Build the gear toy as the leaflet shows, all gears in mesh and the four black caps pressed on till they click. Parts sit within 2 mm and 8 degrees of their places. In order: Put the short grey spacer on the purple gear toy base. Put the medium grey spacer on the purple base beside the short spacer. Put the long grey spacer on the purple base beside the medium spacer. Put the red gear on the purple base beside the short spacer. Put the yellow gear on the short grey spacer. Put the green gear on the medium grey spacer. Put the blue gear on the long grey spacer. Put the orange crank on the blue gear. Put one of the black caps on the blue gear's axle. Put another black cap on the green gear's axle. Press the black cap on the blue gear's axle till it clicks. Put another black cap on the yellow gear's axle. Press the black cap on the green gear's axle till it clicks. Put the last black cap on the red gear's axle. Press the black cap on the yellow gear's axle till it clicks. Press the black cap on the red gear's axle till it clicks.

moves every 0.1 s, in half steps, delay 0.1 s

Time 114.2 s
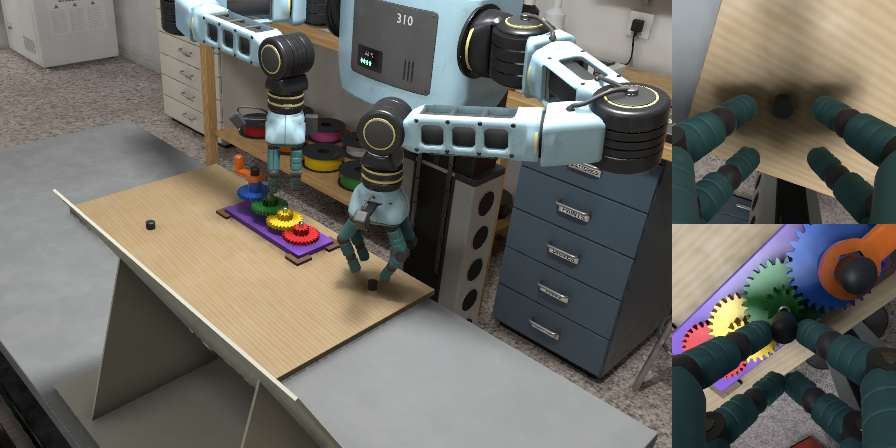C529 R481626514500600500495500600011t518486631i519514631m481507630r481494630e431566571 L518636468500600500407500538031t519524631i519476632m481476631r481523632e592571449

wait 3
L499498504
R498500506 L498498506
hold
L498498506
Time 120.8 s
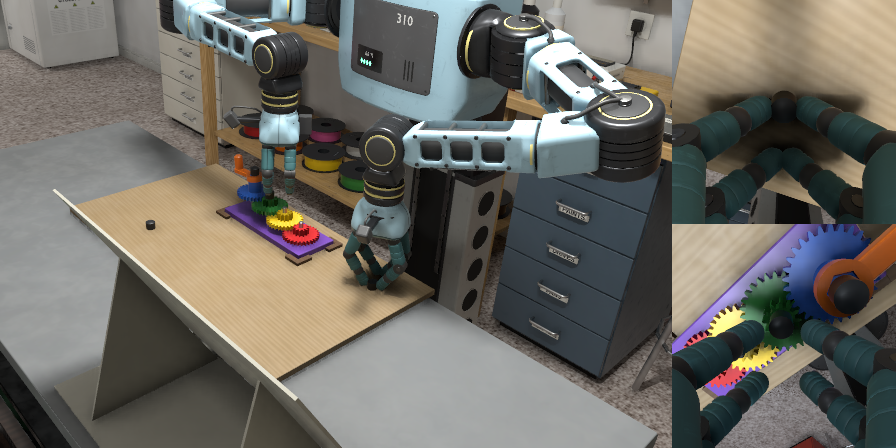C529 R478627514500600500495500600022t518480631i519519631m481519631r481481631e430565573 L520644471500600500407500538012t519514631i519486631m481493631r481505631e591573449

R502520501
R500516503
hold
hold
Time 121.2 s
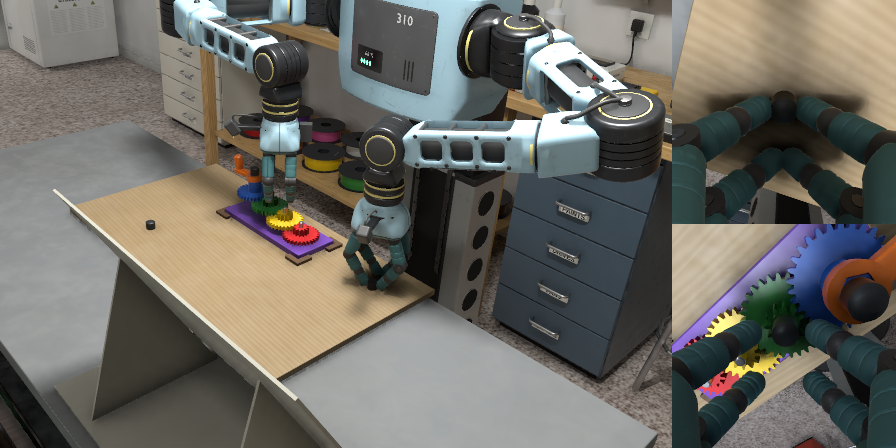C529 R479630513500600500495500600024t518480631i519520631m481520631r481480631e430567572 L520644471500600500407500538012t519514631i519486631m481493631r481505631e591573449

hold
Rt500505500i500494500m500495500r500506500
hold
Rt500505500m500495500r500506500
Rt500505500i500494500m500495500r500506500
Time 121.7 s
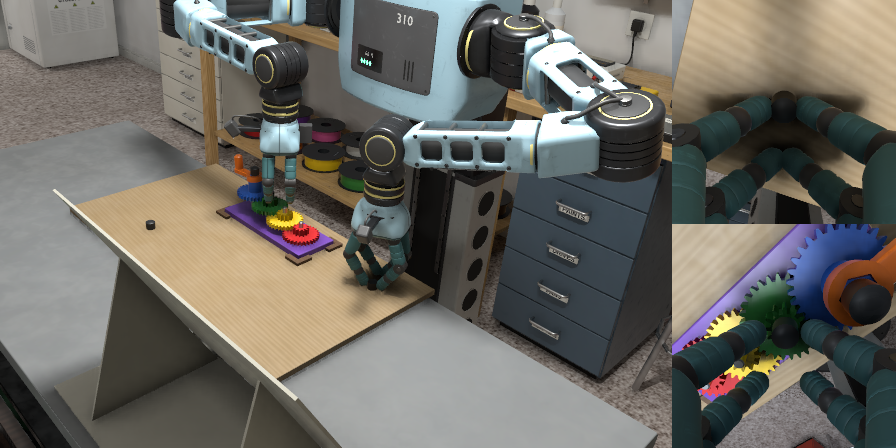C529 R478630514500600500495500600017t518483631i519517631m481517631r481483632e430567572 L520644471500600500407500538012t519514631i519486631m481493631r481505631e591573449

Rt500505500i500499500m500495500r500506500
Rt500501500m500495500r500506500
Rm500495500r500506499
R502496501m500495500r500506499
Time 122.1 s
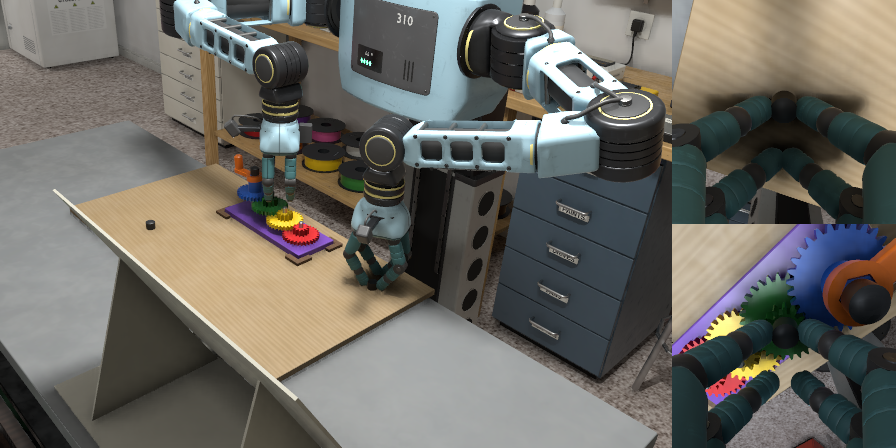C529 R478630513500600500495500600013t518486632i519516632m481512631r481490632e430567572 L520644471500600500407500538012t519514631i519486631m481493631r481505631e591573449

R503494503m500495500r500504500
R503488503t500503499i500496498m500498499r500501499
R502486504i500496499m500499499
Rr500501499
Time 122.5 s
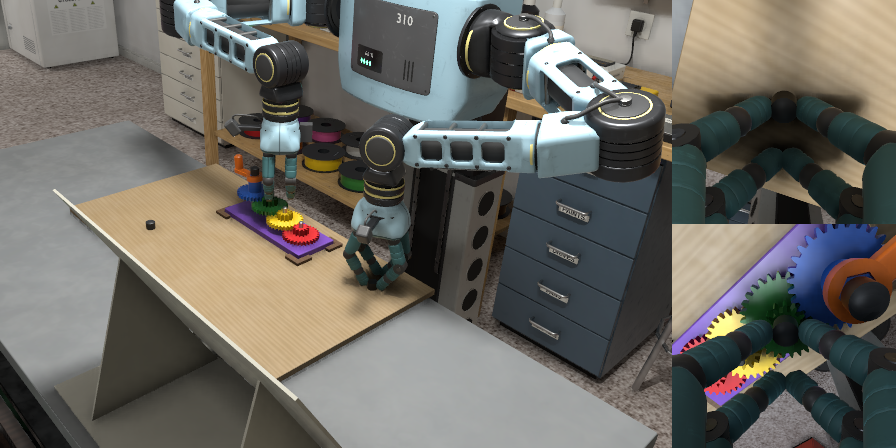C529 R479629513500600500495500600014t518486632i519516632m481508632r481494631e430567572 L520644471500600500407500538012t519514631i519486631m481493631r481505631e591573449

hold
hold
hold
R499492502 L500496503
R499484502t500499500i500500499m500501500r500498500 L499492504e494490498
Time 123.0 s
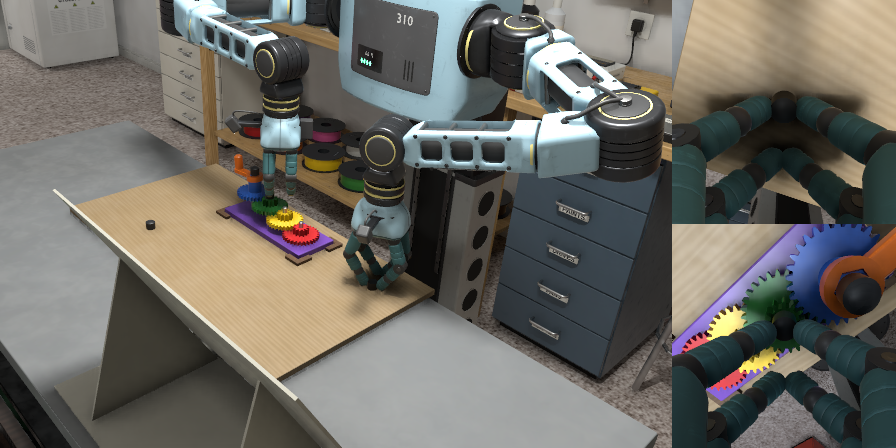C529 R479628514500600500495500600009t518488631i519513631m481508631r481494631e430566572 L520644471500600500407500538012t519514631i519486631m481493631r481505631e591573449

R499468502t500492500i500507500m500510500r500489500 L494482508
R497454503t500488500i500510500m500515500r500484500 L489472514
R486442501i500509500r500486500 L480466528
R467434499m500508500r500491500 L469464541
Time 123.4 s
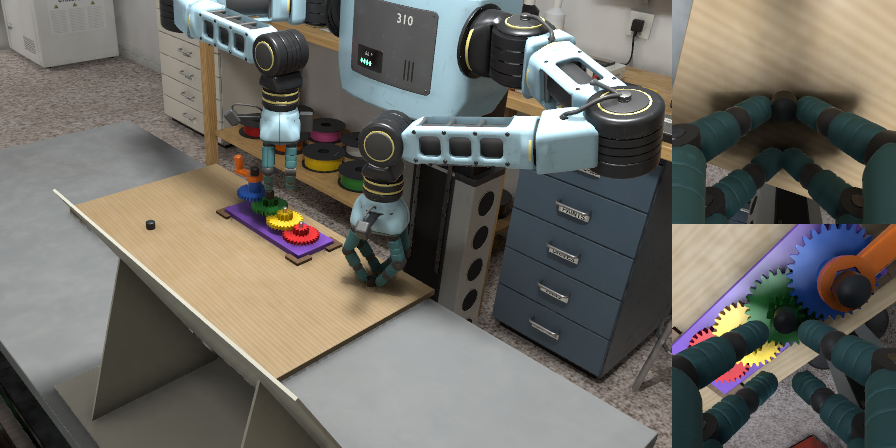C529 R478624513500600500495500600020t518481631i519518631m481516631r481485631e430565572 L519642472500600500407500538012t519514631i519486631m481493631r481505631e590572449

R440440495i500503500 L450462557
R411454492 L436462569
R390478489 L424464577
R378500488 L417468585
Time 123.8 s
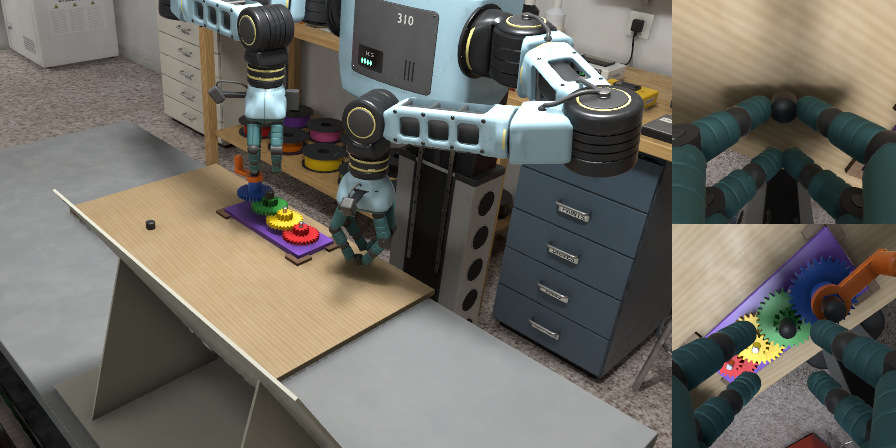C529 R471615512500600500495500600031t518476631i519523631m481523631r481477631e429561576 L512636479500600499407500538012t519514631i519486631m481493631r481505631e581571447

R376520486 L415474588
R378536485 L417476592e370498520
R383546484 L417476595e373494528
R387554483 L421474593
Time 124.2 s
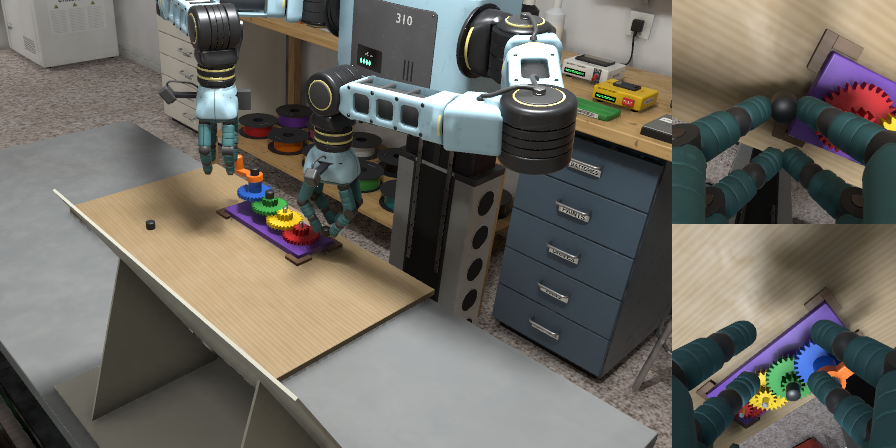C529 R452616510501600501495500600031t518476631i519524631m481523631r481476631e427562582 L499631492501600499407501538012t519514631i519486631m481493631r481505631e561572448

R390558482 L430480585
R395562483 L442486571
R412566487 L457496553
R432568491 L471502536
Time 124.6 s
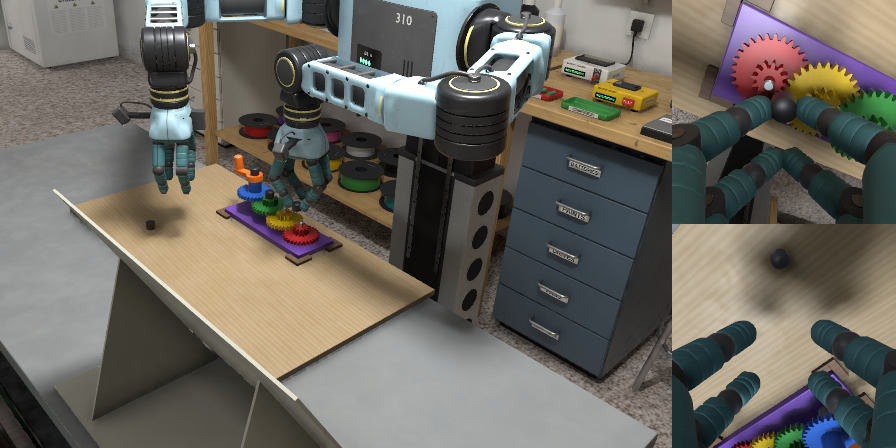C529 R434625507501600501495499600031t518476631i519524631m481524631r481476631e426566583 L487628506501600499407501538012t519514631i519486631m481493631r481505631e543571454

R458560494 L483502520
R476548498 L494502511
R490530500
hold
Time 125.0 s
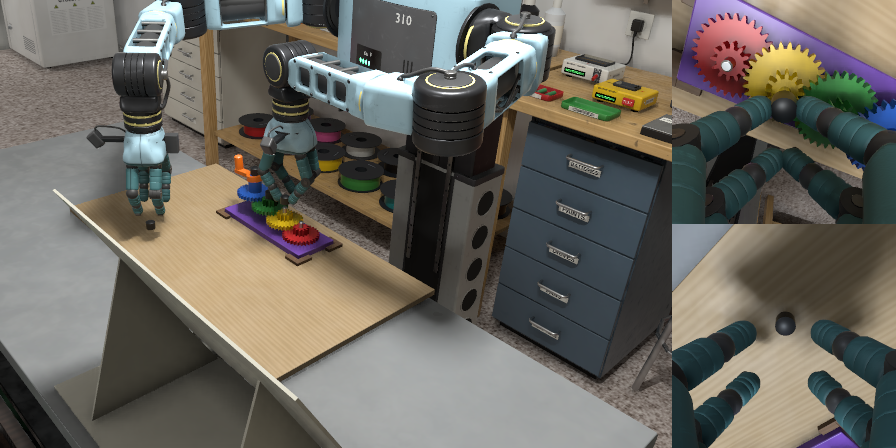C529 R424635506501600501495499600031t518476631i519524631m481524631r481476631e427570581 L483628510501600500407501538012t519514631i519486631m481493631r481505631e537571457

hold
hold
hold
hold
hold
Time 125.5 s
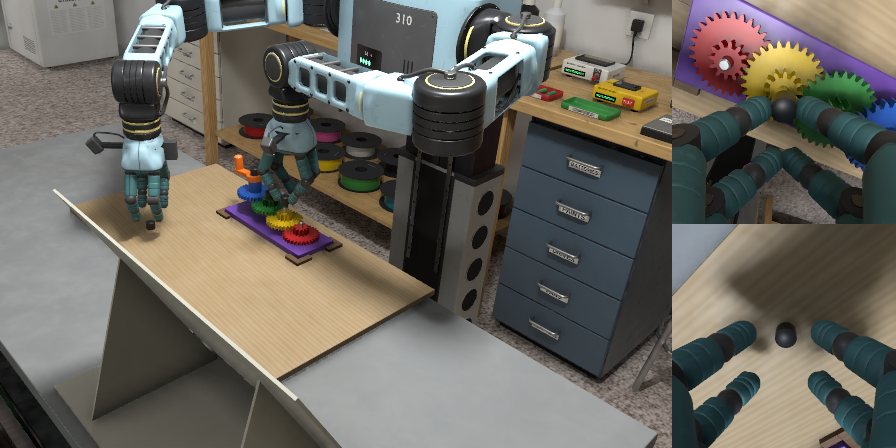C529 R424637506500600500495500600031t518476631i519524631m481524631r481476631e427571581 L483629510500600500407500538012t519514631i519486631m481493631r481505631e537571457

R504498501 L503500500
R506498499 L504500498
hold
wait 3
R517512504 L503502500
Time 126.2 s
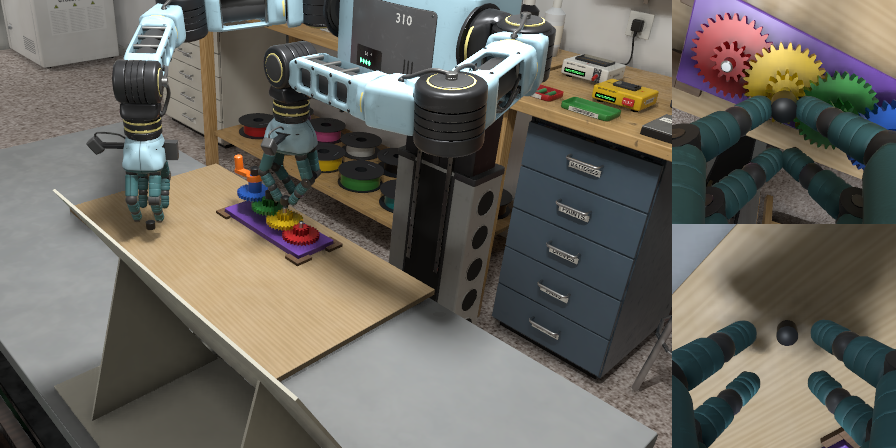C529 R424637505500600500495500600031t518476631i519524631m481524631r481476631e427571581 L483629510500600500407500538012t519514631i519486631m481493631r481505631e538571457

R529524506 L503508500
R529530506 L503510500
R517526504 L503512500
R509522502 L502510501
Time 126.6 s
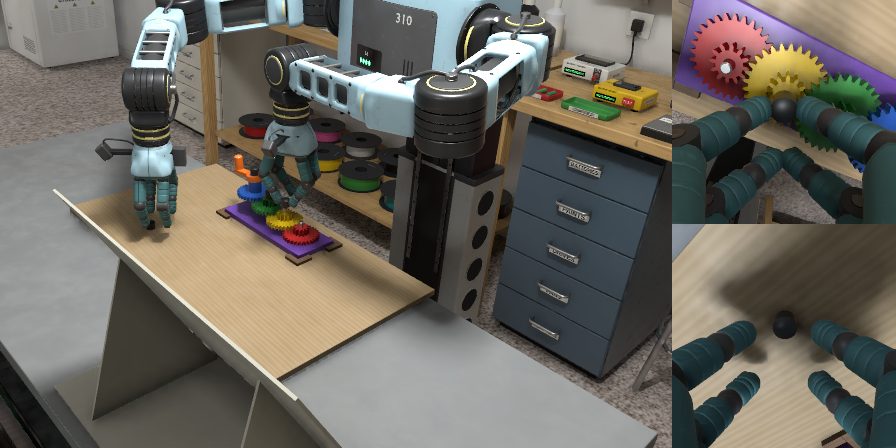C529 R427640506500600500495500600031t518476631i519524631m481524631r481476631e427572581 L483630510500600500407500538012t519514631i519486631m481493631r481505631e538572457

R503518503 L502510501
R502514501 L502508501
R502510501 L502508501
hold
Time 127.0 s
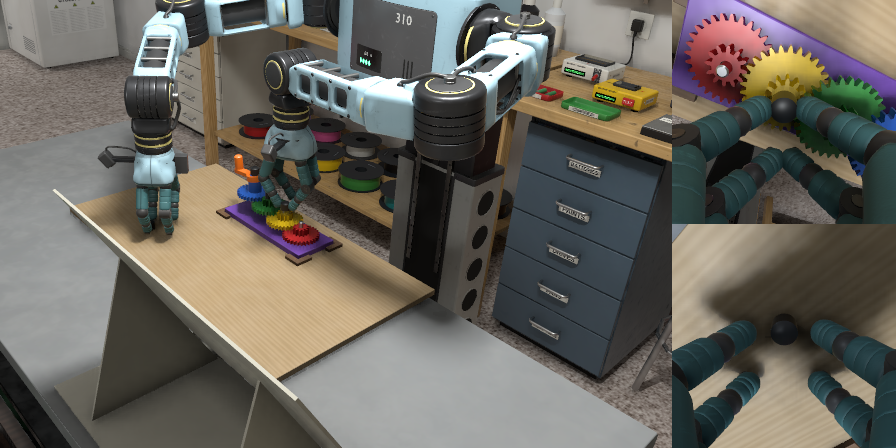C529 R428643506500600500495500600031t518476631i519524631m481524631r481476631e427574581 L483632510500600500407500538012t519514631i519486631m481493631r481505631e538573457

hold
L503500500
Rt500504500i500496500m500495500r500505500 Lt500498499i500503499m500503499r500497499
R502502501 Lt500499500i500499500m500499500r500499500
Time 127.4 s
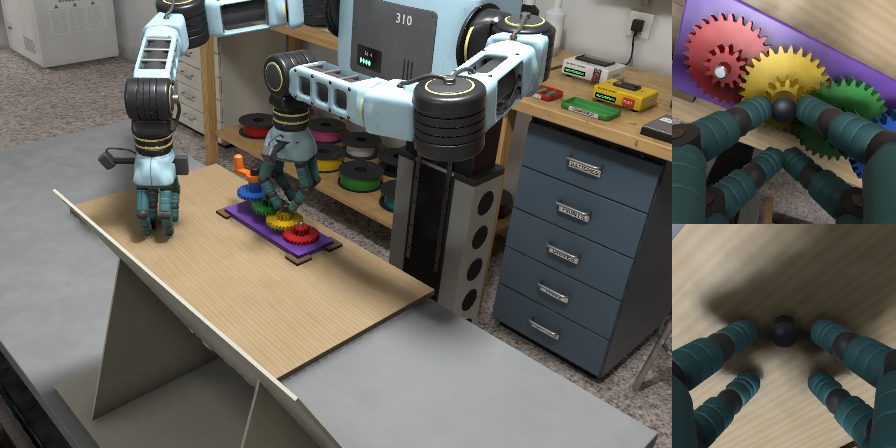C529 R428644506500600500495500600031t518476631i519524631m481523631r481476631e427574581 L483632510500600500407500538012t519514631i519486631m481493631r481505631e538573457

Rt500504500i500496500m500495500r500505500 L503498500t500502500i500498500m500498500r500502500
R503502500t500504500i500496500m500495500r500505500 Lt500504500i500496500m500496500r500504500
R503502500t500504500i500496500m500495500r500505500 Lt500508500i500493500m500489500r500513500
Rt500504500i500496500m500495500r500505500 Li500496500
